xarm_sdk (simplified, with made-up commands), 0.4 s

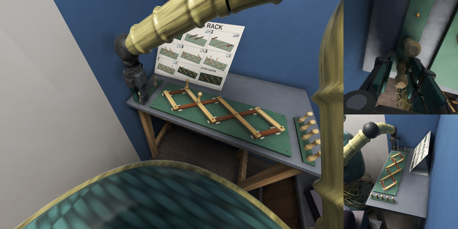R 443 383 18, 0 0 -100, 6 -100 0, 32. Base. Camera 117 36 435, 56 30 -77, 47 -88 0
arm.set_servo_cartesian([443.4, 383.5, 18.4, 179.7, -0.1, 3.7])
arm.set_gripper_position(242)
base.move(0.0, 0.0, 0.0)

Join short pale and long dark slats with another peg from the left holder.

arm.set_servo_cartesian([443.5, 383.1, 16.9, 179.8, -0.2, 3.7])
arm.set_gripper_position(0)
base.move(-0.1, 0.0, 0.0)
